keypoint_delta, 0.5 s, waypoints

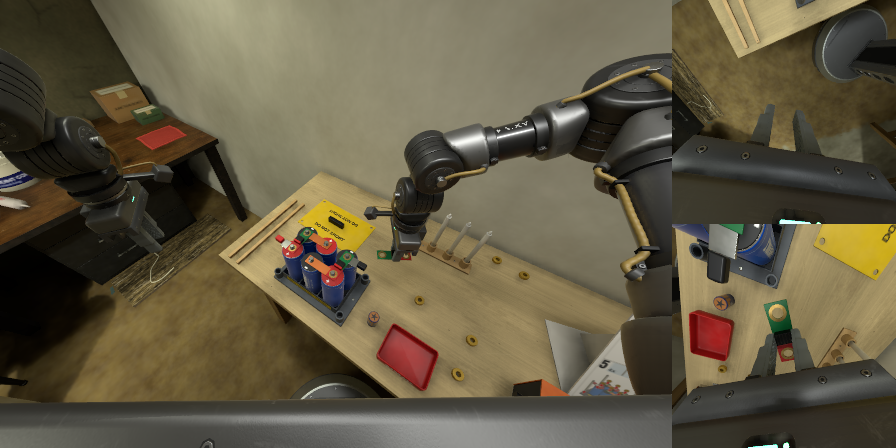R 160 506 330, 0 100 1, 4 -1 100, 22. L -373 372 274, 0 100 0, 36 0 -93, 27. Base. Camera 676, 0 76 65, 100 0 0

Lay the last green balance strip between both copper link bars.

R369456505514499523488499474 L499500500 B500500500
